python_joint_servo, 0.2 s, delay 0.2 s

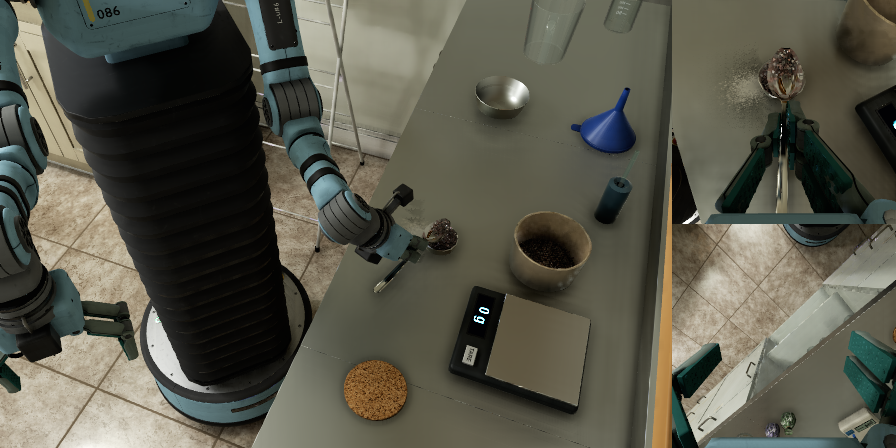R joints 70 0 45 0 -115 0, 553 -212 257, 0 0 -100, 0 100 0, 120. L joints 34 -5 59 -42 -100 -71, 437 318 63, -12 62 -78, 94 32 11, 5. Torso joints 500. Camera 982 -52 915, -59 24 -77, 40 92 -1
right.servo_j([1.216, 0.000, 0.791, 0.000, -2.009, 0.000])
right.gripper.move(0.120)
left.servo_j([0.587, -0.082, 1.027, -0.738, -1.752, -1.243])
left.gripper.move(0.005)
torso.move(0.500)

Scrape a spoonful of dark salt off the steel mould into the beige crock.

right.servo_j([1.217, 0.000, 0.791, 0.000, -2.008, 0.000])
left.servo_j([0.550, 0.025, 1.280, -0.419, -1.874, -1.329])
left.gripper.move(0.000)
